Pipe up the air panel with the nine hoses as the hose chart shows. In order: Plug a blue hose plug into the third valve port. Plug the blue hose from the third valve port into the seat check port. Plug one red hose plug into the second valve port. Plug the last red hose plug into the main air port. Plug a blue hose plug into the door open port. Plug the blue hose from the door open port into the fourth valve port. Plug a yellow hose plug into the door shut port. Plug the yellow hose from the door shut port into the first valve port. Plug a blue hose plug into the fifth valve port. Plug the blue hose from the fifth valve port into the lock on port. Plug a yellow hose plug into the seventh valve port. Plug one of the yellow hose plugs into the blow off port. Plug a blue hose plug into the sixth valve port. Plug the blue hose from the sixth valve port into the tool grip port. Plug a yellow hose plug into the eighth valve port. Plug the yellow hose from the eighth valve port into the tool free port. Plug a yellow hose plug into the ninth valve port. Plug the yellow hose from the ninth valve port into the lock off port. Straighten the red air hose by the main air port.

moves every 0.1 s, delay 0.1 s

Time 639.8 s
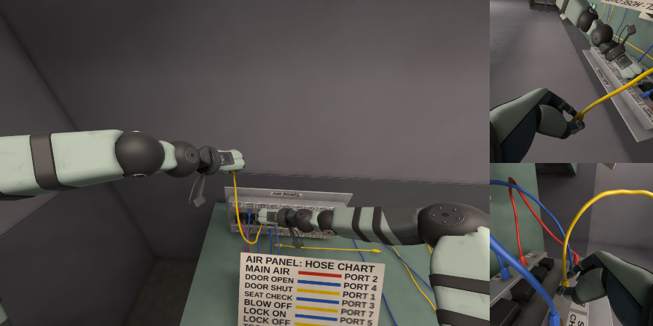C534 R519640353488574566401486497007t513525605i513553606m505536562r491534555e591562289 L492573345493576565405514472003t513471605i513450605m505462553r492464547e415523270

Rt500505500i500499500
Rt500502499i500498499
Rt501509496i502488496m500500499r500500499
Rt502518493i504478492m500500497r500500497
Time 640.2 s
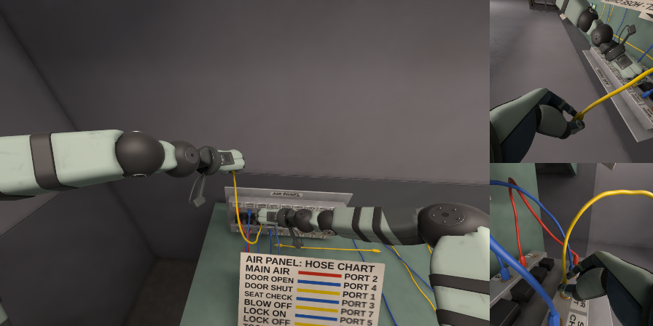C534 R519640353488574566401486497003t513529605i513552606m505536563r491534555e591562289 L492573345493576565405514473003t513471605i513450605m505462553r492464547e415523270

Rt502524489i505473487
Rt502519493i504479491m500500497
Rt501513495i503486494m500500497r500500498
Rt500508498i501491497r500500498
Rt500506498i501493498r500501498
hold
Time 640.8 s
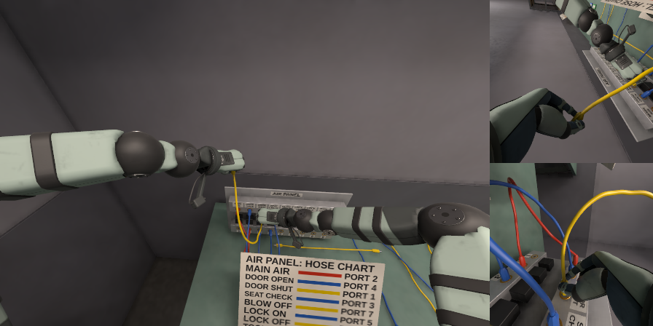C534 R519640353488574566401486497000t513530604i514549605m505536558r491534551e591562289 L492573345493576565405514473003t513471605i513450605m505462553r492464547e415523271

Rm500500501r500500501
hold
R500500500
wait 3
R501500501
R501500502
hold
R501500503
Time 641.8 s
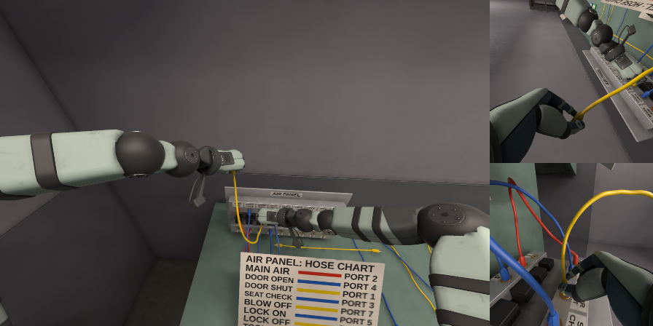C534 R519640354487574566401486496001t513530604i513550606m505536558r491534552e591562289 L492573345493576565405514473003t513471605i513450605m505462553r492464547e415523271

R501500504
R501500505
R501500505
R501500506
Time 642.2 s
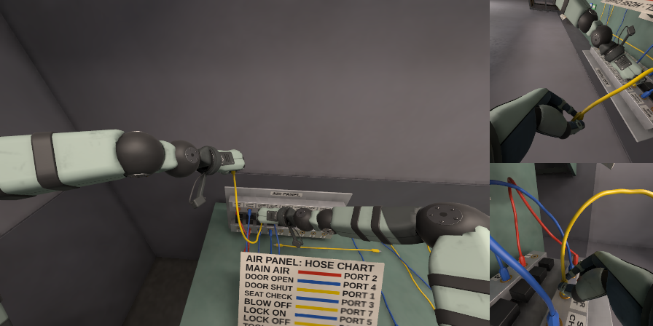C534 R519640354487574566401486496001t514530604i514550606m505536558r491534552e590562290 L492573345493576565405514473003t513471605i513450605m505462553r492464547e415524271

hold
R501500507
hold
R502500508 Li502510497
R502500509
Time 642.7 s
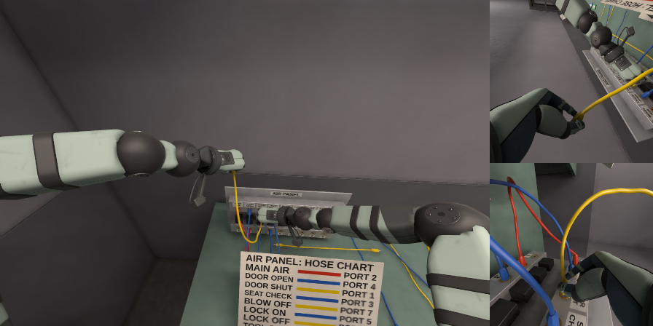C534 R519640355487574566401486496001t515530604i514550606m505536558r491534552e590562291 L492573346493576565405514473003t513471605i513450605m505462553r492464547e415524272

R502500509t497507498
R501501509
R501501505t497508498i501489497
R501501505t498509497i502488496
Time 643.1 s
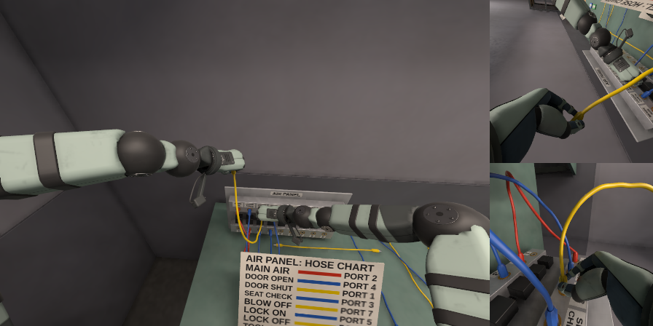C534 R519640357487574566401486496001t515530604i513550606m505536558r491534552e590562290 L492573346493576565405514473002t513471605i514450606m505462553r492464547e415524272

hold
Rt498511497i503486495m500501499r500500499
Rt498512496i502485494
Rt498513495m500500498
Rt498515494i502484493r500501499
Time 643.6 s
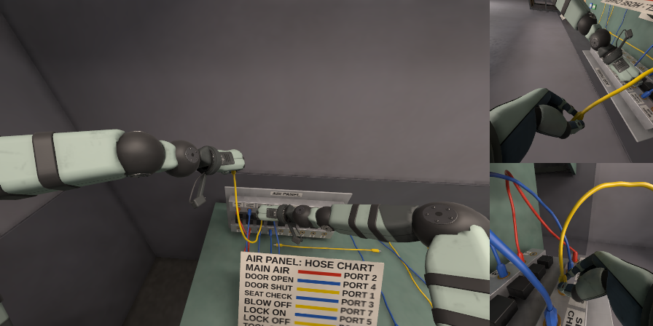C534 R519639357487574566401486496001t515530604i514549606m505537557r491534551e589562291 L492573346493576565405514473002t513471605i514450606m505462553r492464547e415524272

Rt498516494i503483493
R501501503i503482492m500500499r500501499
R501501501t498517494i503480492m500501499r500500499
R501501500t499518493i504480491m500501498
R501501499t499519492i503479490r500500499
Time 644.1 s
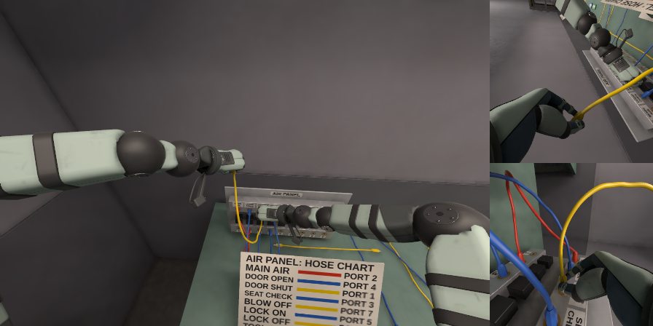C534 R519639356487574566401486496000t514530604i514549606m505537555r491535549e590562290 L492573345493576565405514473002t513471605i514450606m505462553r492464547e415524271

R500501498t499520491i504477489r500500499
hold
Rt500522490i504476488m500500499r500501499
Rt501523490i505475488r500501499
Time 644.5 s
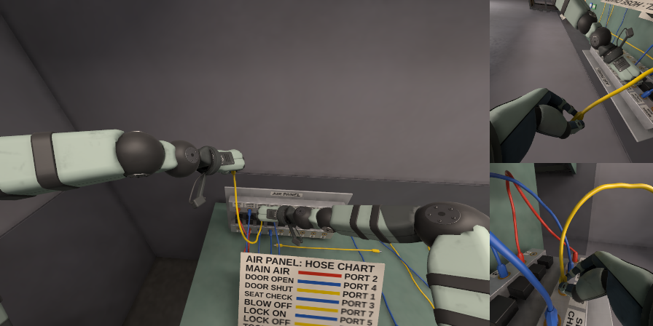C534 R519639356488574566401486497000t513531604i513549605m505538555r491535549e590562289 L492573345493576565405514473002t513471605i514450606m505462553r492464547e415523271

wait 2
R500501498t500512496i502487495
R500500498t500499500i501500500
R500501498499500497500
R499501498499500495500t500499500i501500500
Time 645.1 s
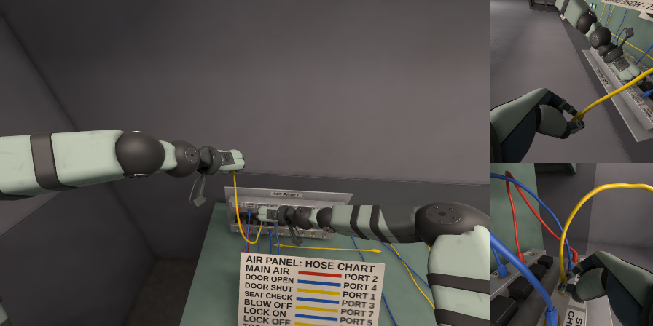C534 R519639355488574566401487497002t513530604i513551606m505538554r491536548e590562289 L492573345493576565405514472002t513471605i514450606m505462553r492464547e415523270

R499501498499500494500i500500499
R499502498498500493500t500499500
R499502499498500493500t500496499i499504499m500500501r500500501
R499501499499501494500t500493500i499505500m500499504r500499504e492496502
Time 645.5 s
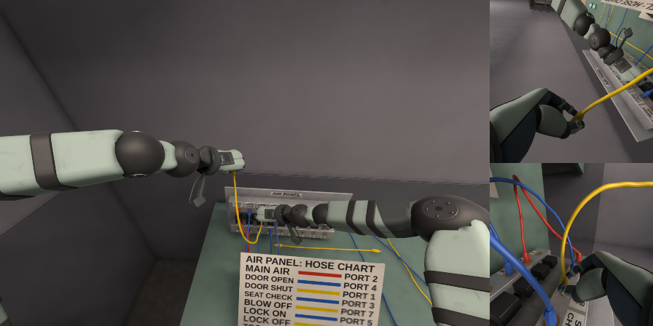C534 R519640355495576565400496497005t513528604i513553605m505538554r491536548e587558290 L492573345493576565405514472002t513471605i514450606m505462553r492464547e415523270

Rt500493500i499505500m500500504
R500498499500500499500t500497500i500502500m500500504r500499504
Rm500501503r500499504
Rt500501500i500499500m500501503 Lt503489496i501512496
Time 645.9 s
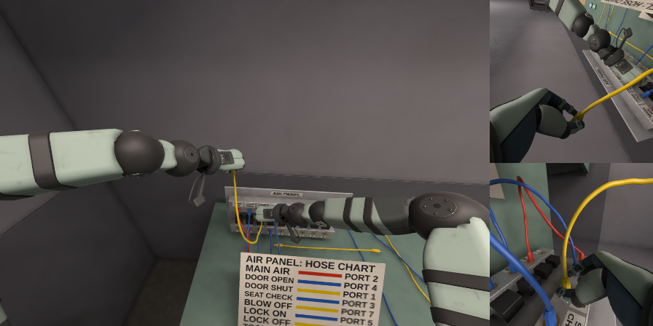C534 R519640355499577564400500498013t513522604i513557605m506537558r491535552e585557290 L492573345493576565405514473002t513471605i514450606m505462553r492464547e415523270

Ri500499500m500499504r500499503
Rt500504501i500496500
R499500500i500495500
Rt500504500i500495500
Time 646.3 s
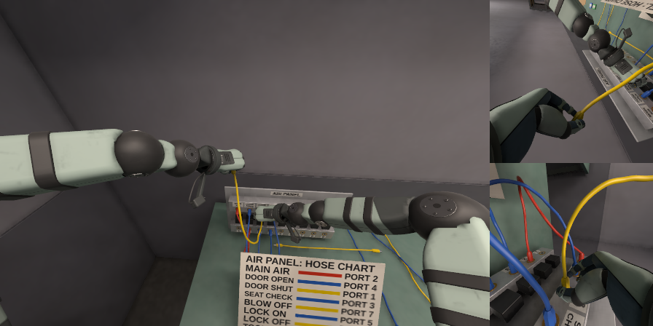C534 R519640355498577564400500498009t513524604i513555605m506536562r491534555e585557290 L492573345493576565405514473002t514471604i513450606m505462553r492464547e415523270

R499499500t500505500i501495500
Rt500505500i501495500
Rt499500500i501495500 Lt500489496
Rt500507498i501493498
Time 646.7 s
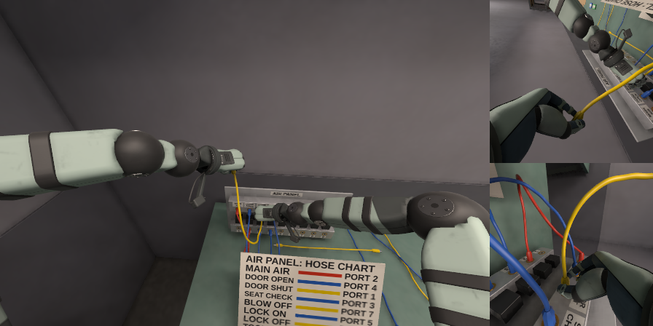C534 R518640356498577564400500498004t513527605i513551606m506536562r491534556e584557290 L492573345493576565405514473002t514471604i513450606m505462553r492464547e415523270

Rt502521491i503480491m500500498r500500498
R500500499t504533483i506471482m500500497
Rt504534481i505469480r500500497
Rt504534481i504468480m500500497
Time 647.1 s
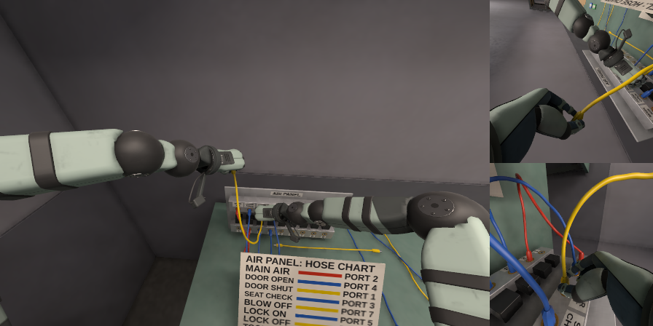C534 R518640356499577564400500498001t513529604i514549605m506536560r491534554e584557290 L492573345493576565405514472002t514471604i513450606m505462553r492464547e415523270

Rm500500497r500500498
Rr500500498
Rm500500497r500500498
hold
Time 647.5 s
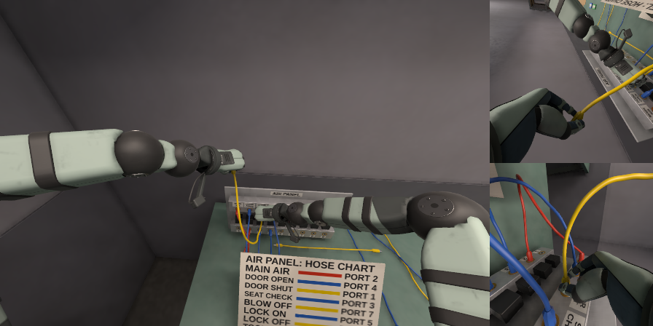C534 R518640356499577564400500498001t512529604i514549605m506536557r491534551e584557290 L492573345493576565405514473002t513471604i513450606m505462553r492464547e415523270

Rt506533482m500500497r500500498
hold
R500499499
R500499500m500501499r500501498
R500499501
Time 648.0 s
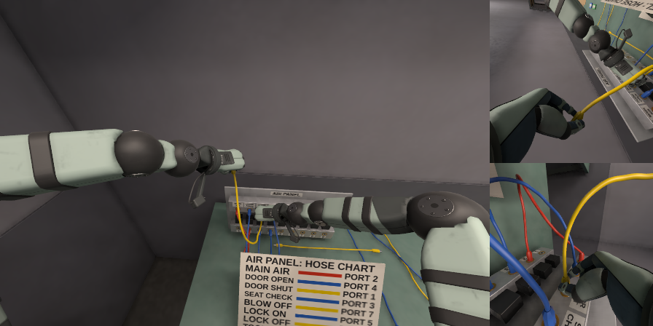C534 R518640356498577564400500498001t513529604i514549605m506536554r491534549e584557290 L492573345493576565405514473002t513471604i513450606m505462553r492464547e415523270

R500499502
hold
R501499503m500501499r500501499
R501500504
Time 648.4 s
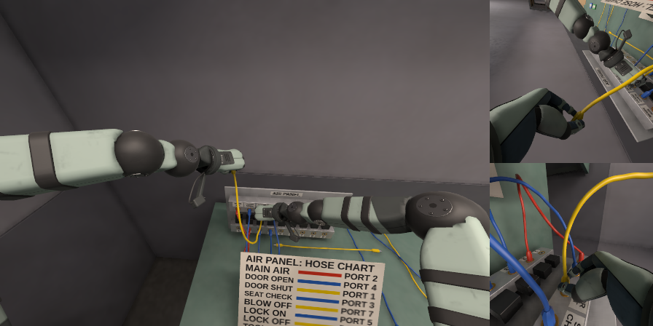C534 R518640356498577564400500497001t514529604i514549605m506537553r491535548e584557291 L492573345493576565405514473002t513471604i513450606m505462553r492464547e415523271

Lt500489497
R502500505
R502500506
R502500506
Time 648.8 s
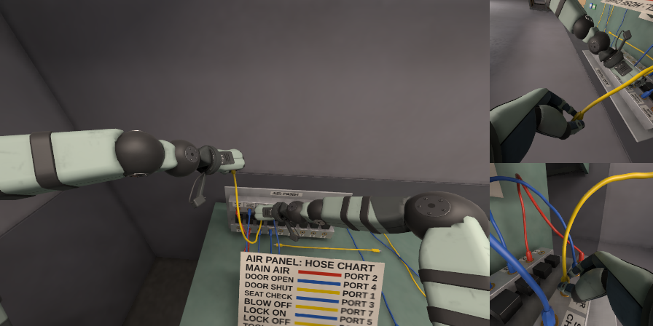C534 R518640357498577564400500497002t515529604i514549605m506538552r491536547e584557292 L492573345493576565405514473003t513471604i513450606m505462553r492464547e415523271

R502500507
R502500508
R502500508
R503500509
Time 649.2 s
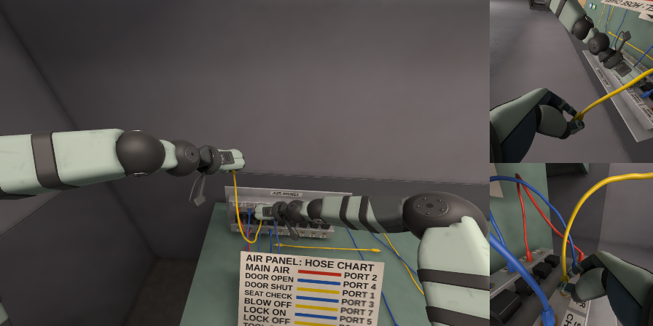C534 R518640358498577564400500497002t516529604i514548605m506538552r491536547e583558292 L492573346493576565405514473003t512471605i513450606m505462553r492464547e415524272

R503500510t501533482
R503500511
R503500511
R503500512
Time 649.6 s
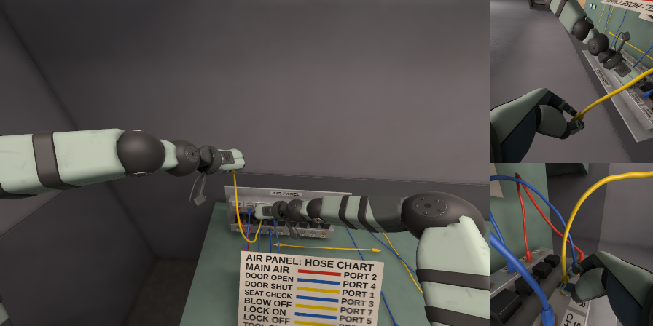C534 R518640359498577563400500496001t517529604i514548605m506538552r491536547e583558293 L492573346493576565405514473003t512471605i513450606m505462553r492464547e415524272

R503501512
R503501513
R504500513
R504500513
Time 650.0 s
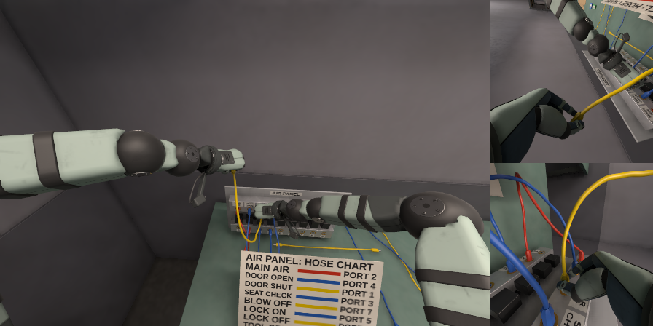C534 R518640359497577563400500496001t518529604i514548605m506538552r491536547e583558294 L492573346493576565405514473003t512471605i513450606m505462553r492464547e415524273

hold
hold
hold
hold
R505500513
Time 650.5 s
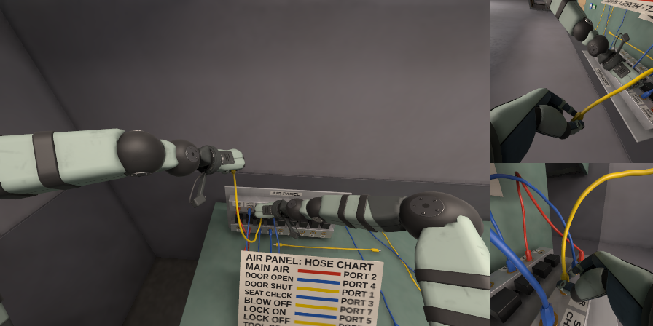C534 R518640359497577563400500496001t518530604i514549605m506538552r491536547e583558294 L492573346493576565405514473003t512471605i513450606m505462553r492464547e415524273

hold
hold
R506500512
hold
